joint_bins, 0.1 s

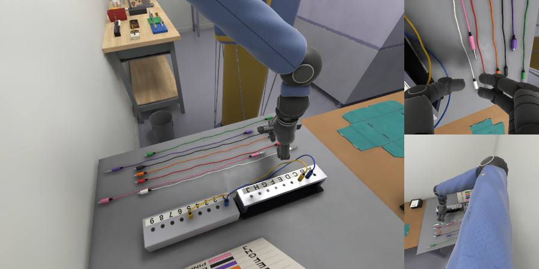R joints 99 5 -124 93 -50 22 -10, 661 137 90, -25 11 -96, -96 -18 23, 25, tips 0 -24 159, 15 23 160, -15 23 160. Torso joints 796. Base. Camera 1154 -40 652, -66 -17 -73, -19 98 -5

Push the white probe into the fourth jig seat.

128 121 125 128 129 127 116 42 128 128 128 128 128 128 128 128 128 128 128 128 128
